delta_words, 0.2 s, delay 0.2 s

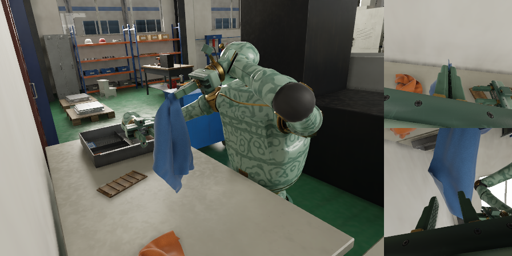R -175 319 860, 52 4 -86, 86 0 52, 37. L -52 148 753, -85 35 -39, -42 0 91, 3. Base. Camera 570, -2 32 95, 100 7 0

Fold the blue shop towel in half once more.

R right 10 down 1 near 25 tipnear 1 cw 4 tipright 1 close 3 L right 0 open 1 B500500500
